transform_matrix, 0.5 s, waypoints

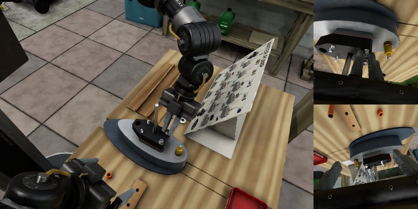R 468 -8 993, 17 56 -81, -96 29 0, 110. L 551 201 945, -13 -45 -88, 96 -29 0, 12. Base. Camera 602 -128 1468, -18 61 -77, 94 34 5
right matrix: -0.237 -0.956 0.172 0.468 -0.773 0.293 0.563 -0.008 -0.589 0.001 -0.808 0.993; gripper: 0.110
left matrix: 0.252 0.958 -0.133 0.551 0.848 -0.285 -0.447 0.201 -0.467 0.000 -0.884 0.945; gripper: 0.012
base: 0.000 0.000 0.000

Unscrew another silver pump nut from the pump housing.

right matrix: -0.237 -0.956 0.172 0.469 -0.772 0.293 0.564 -0.008 -0.589 0.001 -0.808 0.992
left matrix: 0.155 0.984 -0.083 0.551 0.871 -0.176 -0.459 0.198 -0.467 -0.001 -0.884 0.943; gripper: 0.000
base: 0.000 0.000 -0.001
